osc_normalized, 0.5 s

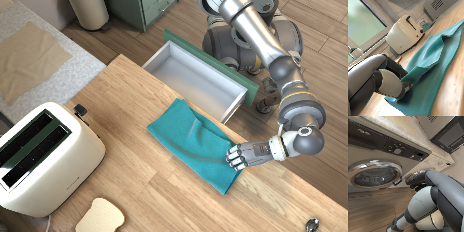R 550 23 910, 0 0 -100, 100 0 0, 81, tips 13 -10 103, 18 89 104, 3 89 105, -11 90 102, -24 88 86. L 319 749 936, 46 1 -89, -89 -2 -46, 0, tips 15 -39 101, 17 -53 106, 3 -47 104, -11 -45 102, -23 -47 91. Camera 481 965 1696, -1 -43 -90, -99 9 -4

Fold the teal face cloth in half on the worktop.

[0.000, 0.000, 0.000, 0.000, 0.000, 0.000, -1.00, 0.000, 0.000, 0.000, 0.000, 0.000, 0.000, 0.000, 0.000, 0.000, 0.000, 0.000, 0.000, 0.000, 0.000, 0.000, -0.002, 0.001, 0.031, 0.001, 0.047, 0.007, 0.55, -0.016, 0.144, 0.038, 0.007, -0.075, 0.020, -0.003, -0.046, 0.013, 0.000, -0.031, -0.001, 0.001, -0.032, 0.000]
